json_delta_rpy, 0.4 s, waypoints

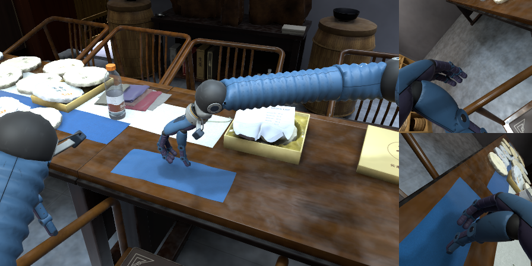R 664 -516 53, -5 1 -100, 100 4 -5, 37, tips 15 17 146, 23 68 142, 6 71 142, -11 69 138. L 777 -97 180, 0 0 -100, -100 0 0, 116, tips 15 27 139, 23 -111 142, 6 -111 142, -11 -111 137. Camera 312 160 652, 33 -77 -55, -92 -39 0

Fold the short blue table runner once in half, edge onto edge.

{"right": {"position": {"x": 19.4, "y": 0.2, "z": -9.4}, "rotation": {"roll": -0.3, "pitch": -0.3, "yaw": 0.1}, "grip": 0.27, "thumb": {"thumb_x": 0.1, "thumb_y": 2.3, "thumb_z": -0.3}, "index": {"index_x": 0.3, "index_y": -4.9, "index_z": -0.8}, "middle": {"middle_x": 0.0, "middle_y": -4.9, "middle_z": -0.4}, "ring": {"ring_x": 0.0, "ring_y": -0.3, "ring_z": 0.0}}, "left": {"position": {"x": -0.6, "y": 0.5, "z": 0.6}, "rotation": {"roll": -0.1, "pitch": -0.1, "yaw": 0.0}}}
